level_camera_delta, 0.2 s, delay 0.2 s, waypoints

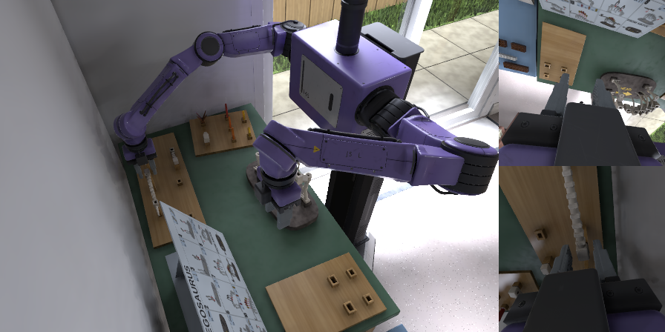R -386 932 841, 0 100 0, -94 0 -35, 36. L 34 672 471, 0 100 0, -46 0 89, 40. Base. Camera 1822, -3 74 68, 100 4 0

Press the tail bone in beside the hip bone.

R500500500500500500464 L500500500500500500500 B500500501
